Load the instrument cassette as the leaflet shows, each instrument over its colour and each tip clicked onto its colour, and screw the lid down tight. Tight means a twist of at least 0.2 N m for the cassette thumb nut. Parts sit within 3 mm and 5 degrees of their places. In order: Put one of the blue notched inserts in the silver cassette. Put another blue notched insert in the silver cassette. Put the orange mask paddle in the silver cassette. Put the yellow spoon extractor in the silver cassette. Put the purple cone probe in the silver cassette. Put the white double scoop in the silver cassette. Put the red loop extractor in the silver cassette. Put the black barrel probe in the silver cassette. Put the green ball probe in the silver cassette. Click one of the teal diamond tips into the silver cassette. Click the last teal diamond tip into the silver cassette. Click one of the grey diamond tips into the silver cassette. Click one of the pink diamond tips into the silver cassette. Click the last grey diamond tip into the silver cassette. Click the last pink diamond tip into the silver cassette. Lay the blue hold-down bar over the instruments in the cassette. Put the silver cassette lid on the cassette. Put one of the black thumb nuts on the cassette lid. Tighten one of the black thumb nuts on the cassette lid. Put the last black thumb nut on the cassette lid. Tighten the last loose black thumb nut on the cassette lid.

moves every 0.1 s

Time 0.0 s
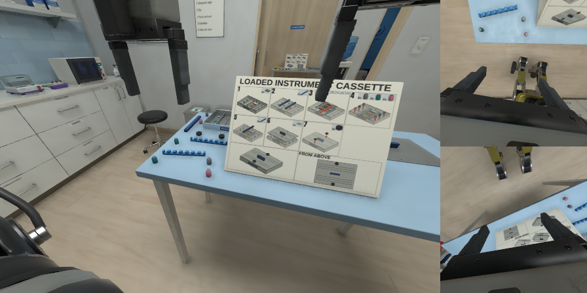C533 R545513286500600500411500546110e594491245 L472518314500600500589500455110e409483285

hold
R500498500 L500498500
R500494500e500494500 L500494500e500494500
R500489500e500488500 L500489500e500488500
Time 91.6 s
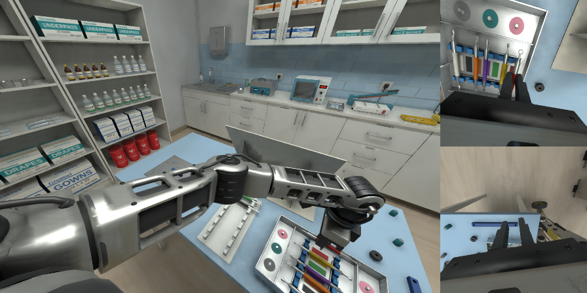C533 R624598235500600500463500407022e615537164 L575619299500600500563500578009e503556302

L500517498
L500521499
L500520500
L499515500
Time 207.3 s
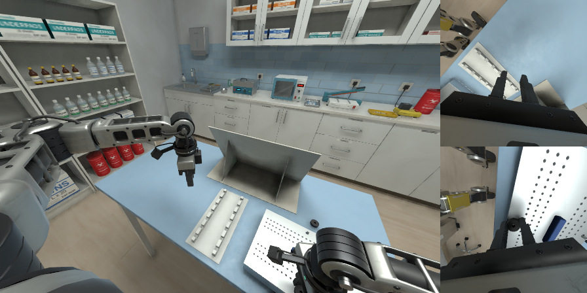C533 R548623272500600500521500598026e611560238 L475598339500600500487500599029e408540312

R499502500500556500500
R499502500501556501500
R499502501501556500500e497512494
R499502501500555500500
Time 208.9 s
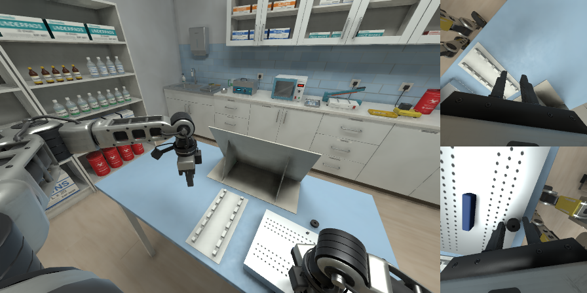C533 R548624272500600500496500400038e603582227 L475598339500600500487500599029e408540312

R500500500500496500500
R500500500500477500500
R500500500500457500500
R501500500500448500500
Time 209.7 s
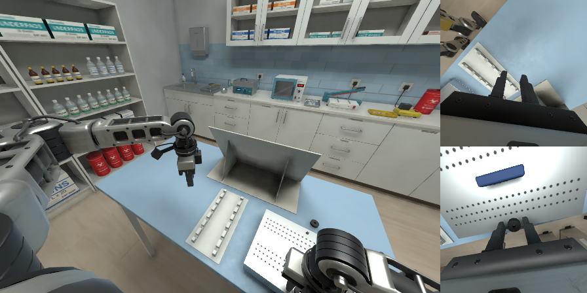C533 R548623272500600500589500455038e607573231 L475598339500600500487500599029e408540312

R500500500500446501500
R500500500500446500500
R500500501500446500500
R500500501500446500500
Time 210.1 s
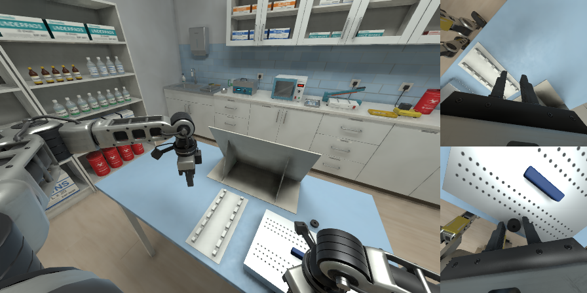C533 R548624272500600500594500534038e610568234 L475598339500600500487500599029e408540312

R500500500500446500500
R499500499500446500500
R500500500500446500500e503484508
R500500500500446500500
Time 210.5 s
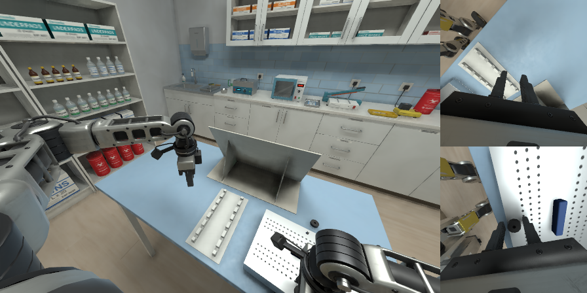C533 R548624272500600500540500592038e611561237 L475598339500600500487500599029e408540312

R500499500500446501500
R500500500500446501500
R500500500500446500500
R500500500500446500500
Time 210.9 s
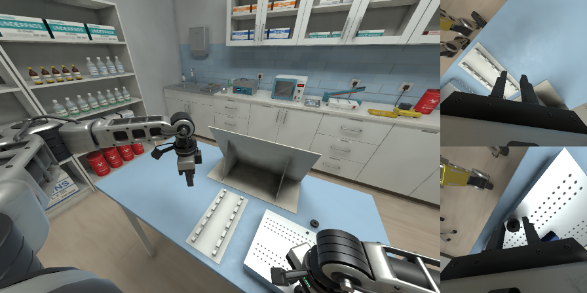C533 R548623272500600500461500592038e612556240 L475598339500600500487500599029e408540312

R500500500500446500500
R500500500500446500500
R500500500500446500500
R500500500500446500500
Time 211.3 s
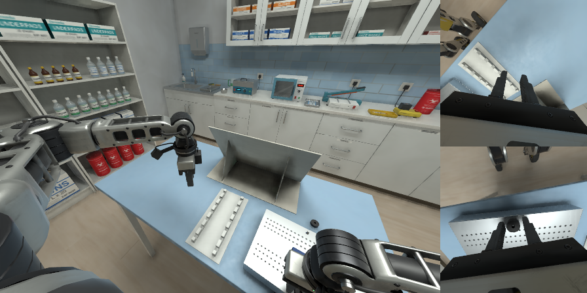C533 R548623272500600500406500535038e612551242 L475598339500600500487500599029e408540312

R500500500500446500500
R500500500500446500500e498484508
R500500500500446500500
R500499500500446500500
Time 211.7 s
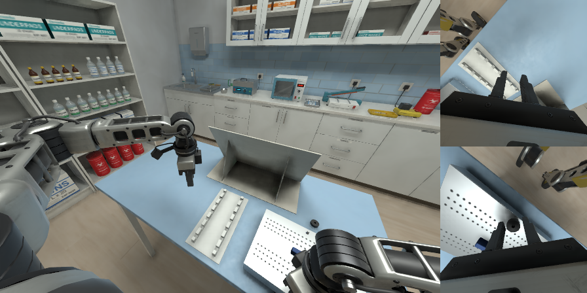C533 R548623272499600500410499456038e611545245 L475598339500600500487500599029e408540312

R500500500500450500500
R500500500500469500500
R500500500500489500500
hold
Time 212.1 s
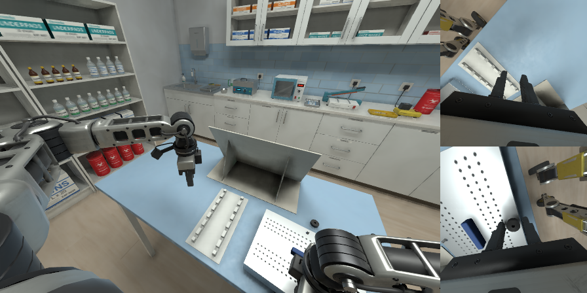C533 R548623272499600500441499419038e610542246 L475598339500600500487500599029e408540312

hold
R500500500500500500482
hold
R500500500
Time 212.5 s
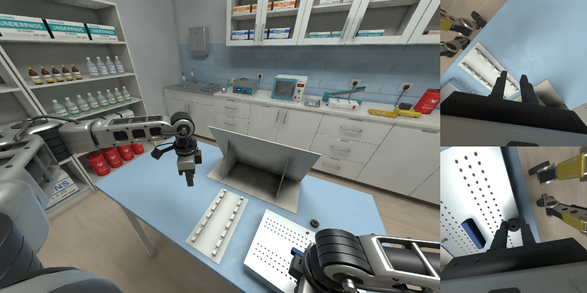C533 R548623272499600500441499419026e610542246 L475598339500600500487500599029e408540312

hold
R500500500500504500492
R500500500500523500500
R500500500500543500500
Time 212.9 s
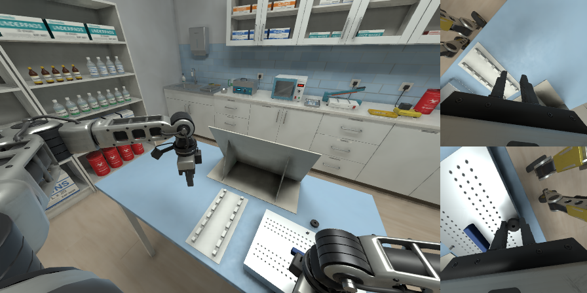C533 R548623272500600500424500435025e611543246 L475598339500600500487500599029e408540312

R500500500500552500500
R500500500500553500500
R500500500500554500500
R500500500500554500500
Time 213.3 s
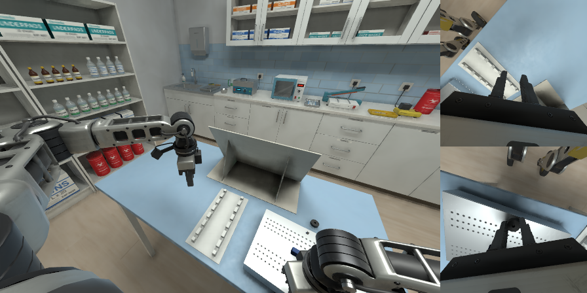C533 R548623272500600500400500510025e612548243 L475598339500600500487500599029e408540312

R499500500500554500500
R499500500500554500500
R499500500500554500500
R499500500500554500500e500509496
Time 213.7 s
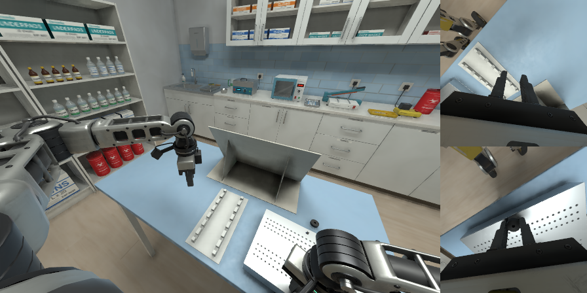C533 R549623272500600500439500579025e612554240 L475598339500600500487500599029e408540312

R499500500500554501500
R499500500500554501500
R499500500500554500500
R498500500500554500500
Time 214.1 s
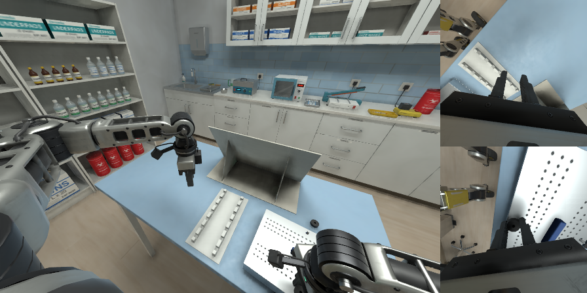C533 R549624272500600500515500599025e611559238 L475598339500600500487500599029e408540312

R498500501500554501500
R498500501500554501500
R499499501500554500500
R499499501500554500500
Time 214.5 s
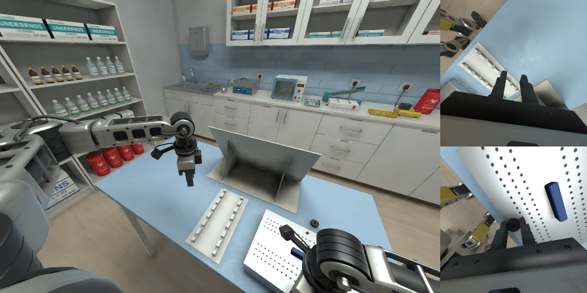C533 R549624272500600499582500557025e610565235 L475598339500600500487500599029e408540312

R499499501501554500500
R499499501501554500500e497510495
R499499501500554500500
R499499501500554500500
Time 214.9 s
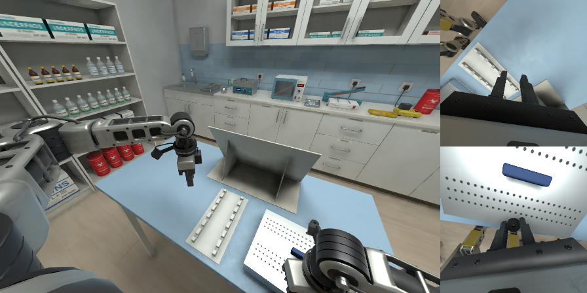C533 R548624272500600499598500479025e609570233 L475598339500600500487500599029e408540312

R500499501501554500500
R500499501501554500500
R500499501500554500500
R500499501500554500500
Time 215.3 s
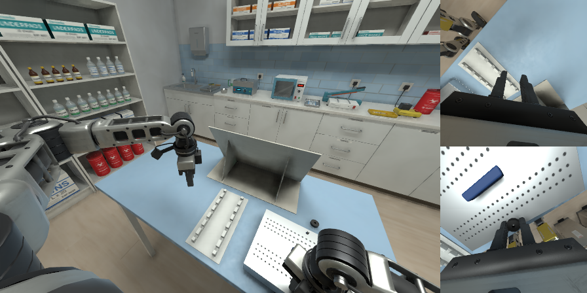C533 R548624272500600500552500415025e606577229 L475598339500600500487500599029e408540312

R500499501500554500500
R500499501500550500515
R500499501500531500512
R500500499500511500500
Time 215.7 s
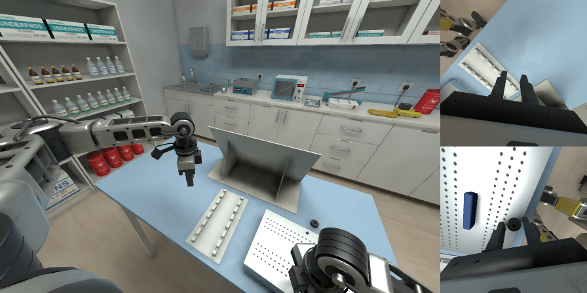C533 R548623272500600500497500400037e603582226 L475598339500600500487500599029e408540312

hold
R500501499500496500500
R500500500499477500500
R500500500500457500500
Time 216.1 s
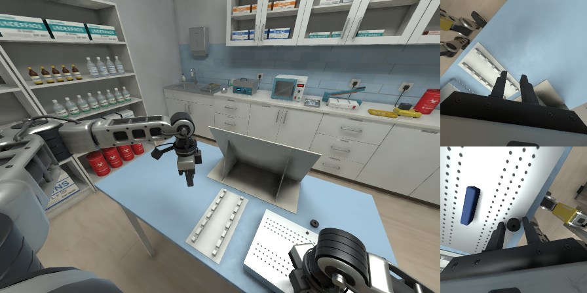C533 R548623272500600500519500402037e603581227 L475598339500600500487500599029e408540312

R500500500500448500500
R500500500500446500500
R500500500500446500500e509482510
R500500500500446500500
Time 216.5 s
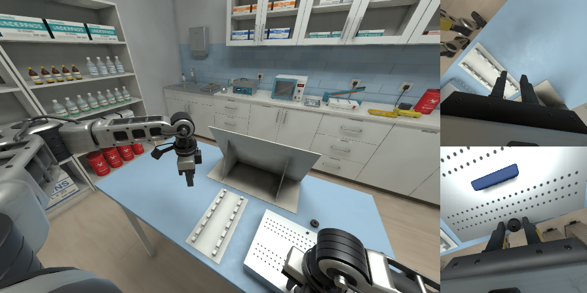C533 R548623272500600500584500446037e607574231 L475598339500600500487500599029e408540312

R500499500500446500500
R500499500500446500500
R500500500500446500500
R500500500500446500500
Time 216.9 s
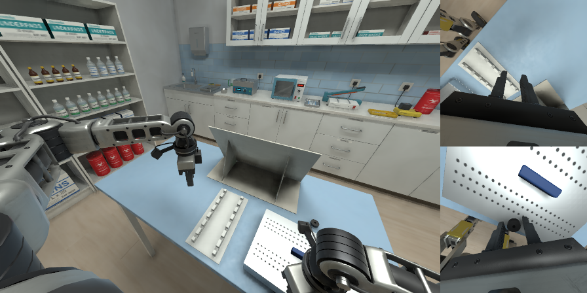C533 R548623272500600500597500525037e609568234 L475598339500600500487500599029e408540312

R500500500500446501500
R500500500500446500500
R500500500500446500500
R499500500500446500500
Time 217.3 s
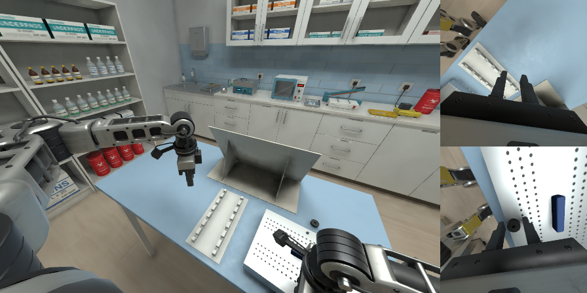C533 R548623272500600500548500587037e611563236 L475598339500600500487500599029e408540312

R500500500500446500500
R500500500500446500500
R500500500500446500500
R500500500500446500500e501484507
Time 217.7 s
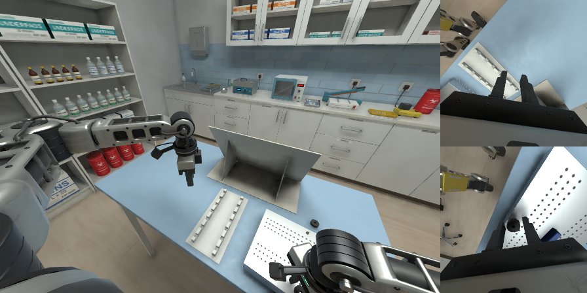C533 R548623272500600500470500595037e612557239 L475598339500600500487500599029e408540312

R500499500500446500500
R500499500500446500500
R500500500499446500500
R500500500499446500500
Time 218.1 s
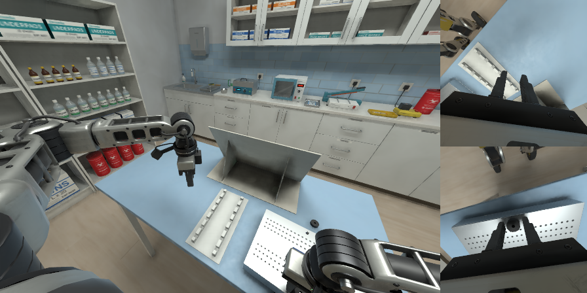C533 R548624272500600500410500543037e612551242 L475598339500600500487500599029e408540312

R500500500500446500500
R500500500500446500500
R500500500500446500500
R500500500500446500500
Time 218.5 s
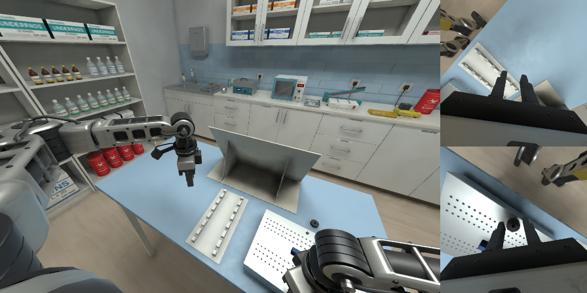C533 R548624272500600500407500464037e611547244 L475598339500600500487500599029e408540312

R500500500500446500500
R500500500500450500500
R500500500500469500500
R500500500500489500500
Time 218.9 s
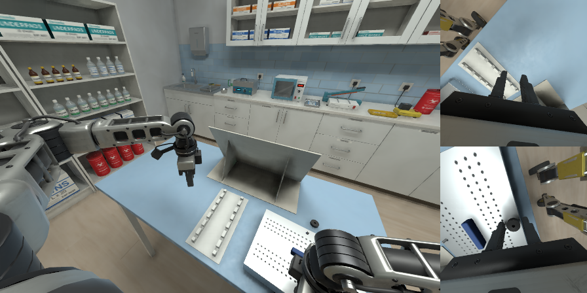C533 R548624272500600500442500419037e611543246 L475598339500600500487500599029e408540312

R500500500500498500500
hold
R500500500500500500482
hold
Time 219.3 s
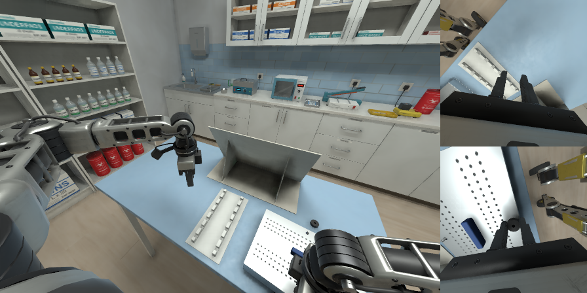C533 R548624272500600500442500418025e610543246 L475598339500600500487500599029e408540312

hold
hold
R500500500500504500493
R500500500500523500500
R500500500500543500504e501507497
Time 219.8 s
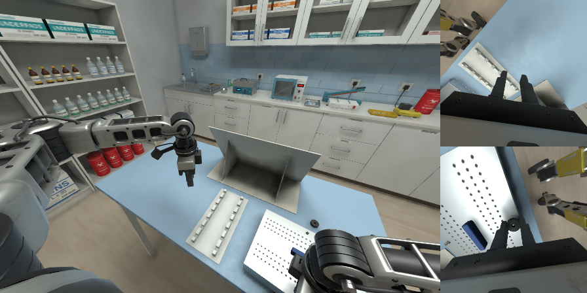C533 R548624272500600500431500427025e611544246 L475598339500600500487500599029e408540312

R500500500500552500500
R500500500500554500500
R500500500500554500500
R500500500500554500500
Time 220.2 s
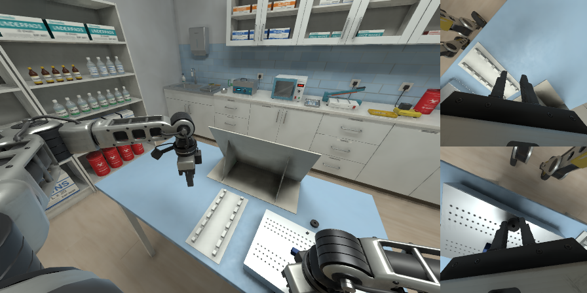C533 R548624272500600500400500499025e611548243 L475598339500600500487500599029e408540312

R499500500500554500500
R499500500500554500500
R499500500500554500500
R499499500500554501500e500509495
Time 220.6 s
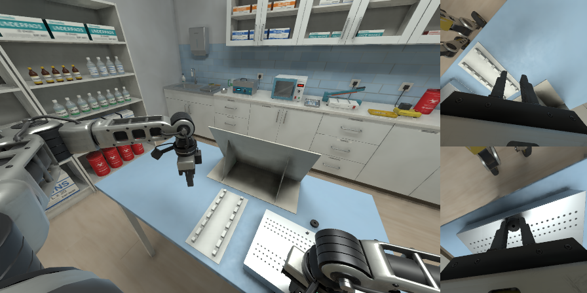C533 R548624272500600500430500572025e611554241 L475598339500600500487500599029e408540312

R499499500500554501500
R499499500500554500500
R499499500500554500500
R499499500500554500500
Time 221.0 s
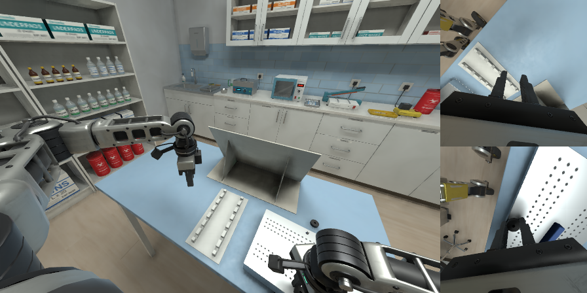C533 R548624272500600499504501600025e611559238 L475598339500600500487500599029e408540312

R499499501500554500500
R499499501500554500500
R499499501501554500500
R499499501501554500500
